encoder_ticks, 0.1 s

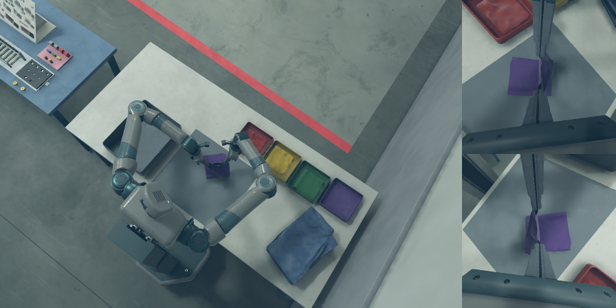R joints 93 19 -108 83 117 -78 -63, 575 -50 901, -36 11 -92, 82 51 -26, 2. L joints 83 36 -96 126 73 -63 59, 490 39 905, 9 -37 -92, -56 -79 26, 2. Torso joints 716. Base. Camera -34 -401 2976, 30 16 -94, 58 -81 5
3103,2269,815,2993,3382,1163,1336,2,2994,2463,950,3483,2878,1328,2720,2,716,0,0,2048

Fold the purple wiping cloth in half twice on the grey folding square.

3104,2269,813,2993,3378,1163,1337,0,2995,2463,950,3482,2882,1326,2718,0,716,0,0,2048
